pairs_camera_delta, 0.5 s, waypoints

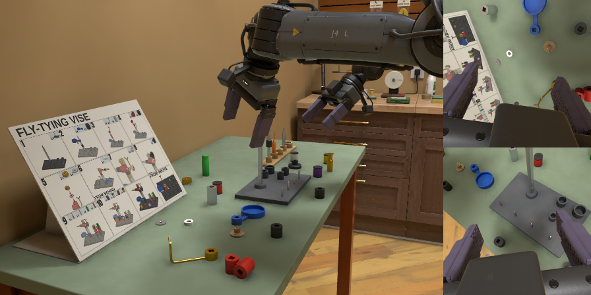R 265 -76 1204, -70 70 -10, -35 -22 91, 94. L 45 -42 907, -21 80 56, 51 58 -63, 94. Base. Camera 424, -3 -97 -24

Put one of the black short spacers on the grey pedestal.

R: position x=+1 y=+23 z=+6 rotation rx=+0.1 ry=+0.7 rz=-0.5 | L: position x=+1 y=+23 z=+6
